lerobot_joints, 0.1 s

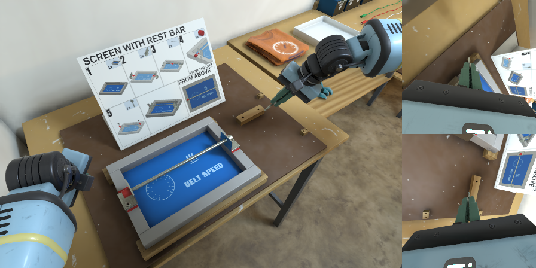R joints 113 43 -103 102 -101 55 -55, 568 -163 997, 39 27 -88, 79 39 47, 4. L joints 109 59 -99 78 -88 55 61, 627 417 993, 45 -15 -88, 57 -71 41, 3. Torso joints 472. Base. Camera 209 339 1532, 54 -34 -77, -55 -84 -2
{"right_j1.pos": 113.0, "right_j2.pos": 43.4, "right_j3.pos": -102.6, "right_j4.pos": 101.5, "right_j5.pos": -100.7, "right_j6.pos": 54.7, "right_j7.pos": -54.9, "right_grip.pos": 4, "left_j1.pos": 109.3, "left_j2.pos": 58.9, "left_j3.pos": -98.7, "left_j4.pos": 78.3, "left_j5.pos": -87.8, "left_j6.pos": 54.7, "left_j7.pos": 60.9, "left_grip.pos": 3, "t1.pos": 472.2, "forward.pos": 0.0, "left.pos": 0.0, "turn_left.pos": 0.0}

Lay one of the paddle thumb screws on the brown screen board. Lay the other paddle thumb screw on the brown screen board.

{"right_j1.pos": 111.0, "right_j2.pos": 46.9, "right_j3.pos": -101.8, "right_j4.pos": 103.9, "right_j5.pos": -104.1, "right_j6.pos": 51.5, "right_j7.pos": -46.0, "right_grip.pos": 0, "left_j1.pos": 107.0, "left_j2.pos": 58.8, "left_j3.pos": -97.6, "left_j4.pos": 77.0, "left_j5.pos": -87.7, "left_j6.pos": 49.8, "left_j7.pos": 51.3, "left_grip.pos": 0, "t1.pos": 472.2, "forward.pos": 0.0, "left.pos": -0.1, "turn_left.pos": 0.0}
